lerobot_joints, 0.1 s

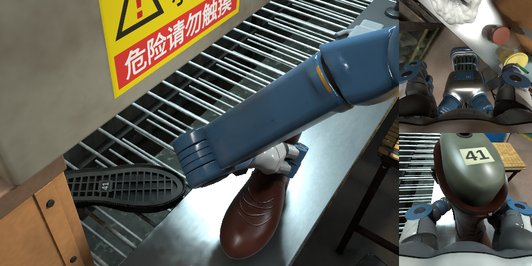R joints -66 -20 -113 123 -93 87 -124, 70 -608 157, -67 -53 -52, -62 78 1, 53, tips 0 -33 116, 13 42 117, -16 43 118. L joints -34 45 -5 49 -14 96 120, 516 -32 329, 0 0 -100, 0 -100 0, 115, tips 0 72 116, 15 -71 117, -15 -71 117. Torso joints 23. Camera 283 -133 682, -11 -70 -71, -99 14 2
{"right_j1.pos": -65.7, "right_j2.pos": -20.1, "right_j3.pos": -113.5, "right_j4.pos": 123.0, "right_j5.pos": -93.1, "right_j6.pos": 87.3, "right_j7.pos": -124.1, "right_grip.pos": 46, "right_thumb_x.pos": 0.0, "right_thumb_y.pos": -32.8, "right_thumb_z.pos": 115.7, "right_index_x.pos": 13.5, "right_index_y.pos": 42.1, "right_index_z.pos": 117.4, "right_middle_x.pos": -16.5, "right_middle_y.pos": 43.3, "right_middle_z.pos": 117.7, "left_j1.pos": -33.7, "left_j2.pos": 45.3, "left_j3.pos": -4.6, "left_j4.pos": 49.3, "left_j5.pos": -14.0, "left_j6.pos": 95.7, "left_j7.pos": 120.1, "left_grip.pos": 100, "left_thumb_x.pos": 0.0, "left_thumb_y.pos": 72.0, "left_thumb_z.pos": 115.6, "left_index_x.pos": 15.2, "left_index_y.pos": -70.7, "left_index_z.pos": 117.3, "left_middle_x.pos": -15.2, "left_middle_y.pos": -70.7, "left_middle_z.pos": 117.3, "t1.pos": 23.0}

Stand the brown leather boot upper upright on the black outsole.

{"right_j1.pos": -64.5, "right_j2.pos": -19.0, "right_j3.pos": -112.4, "right_j4.pos": 123.9, "right_j5.pos": -93.8, "right_j6.pos": 85.2, "right_j7.pos": -125.8, "right_grip.pos": 33, "right_thumb_x.pos": 0.0, "right_thumb_y.pos": -15.9, "right_thumb_z.pos": 108.8, "right_index_x.pos": 16.1, "right_index_y.pos": 27.1, "right_index_z.pos": 114.4, "right_middle_x.pos": -13.9, "right_middle_y.pos": 29.1, "right_middle_z.pos": 115.3, "left_j1.pos": -33.7, "left_j2.pos": 45.1, "left_j3.pos": -4.6, "left_j4.pos": 49.5, "left_j5.pos": -14.0, "left_j6.pos": 95.6, "left_j7.pos": 120.0, "left_grip.pos": 100, "left_thumb_x.pos": 0.0, "left_thumb_y.pos": 72.0, "left_thumb_z.pos": 115.6, "left_index_x.pos": 15.2, "left_index_y.pos": -70.7, "left_index_z.pos": 117.3, "left_middle_x.pos": -15.2, "left_middle_y.pos": -70.7, "left_middle_z.pos": 117.3, "t1.pos": 23.2}
